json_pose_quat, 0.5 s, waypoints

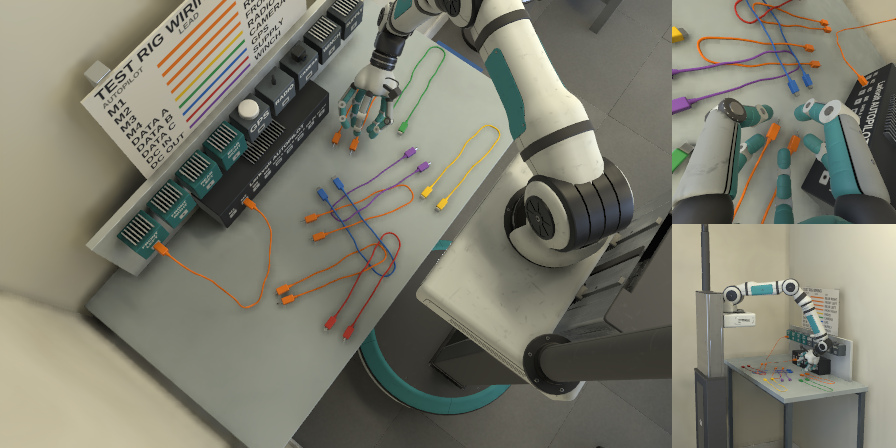R 497 -105 927, -20 73 -65, 97 6 -23, 53, tips 0 -34 147, 32 -10 147, 20 28 147, -20 28 147, -32 -10 146. Base. Camera 192 420 2126, 16 -24 -96, -79 -61 2
{"arm": {"position": [0.497, -0.105, 0.927], "rotation": [0.366, -0.657, -0.629, -0.198], "gripper": 0.053, "thumb": [0.000, -0.034, 0.147], "index": [0.032, -0.010, 0.147], "middle": [0.020, 0.028, 0.147], "ring": [-0.020, 0.028, 0.147], "little": [-0.032, -0.010, 0.146]}, "base": [0.000, 0.000, 0.000]}

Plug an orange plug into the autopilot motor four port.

{"arm": {"position": [0.499, -0.084, 0.884], "rotation": [0.366, -0.657, -0.629, -0.197], "gripper": 0.052, "thumb": [0.000, -0.033, 0.147], "middle": [0.019, 0.027, 0.147], "ring": [-0.020, 0.027, 0.147]}}
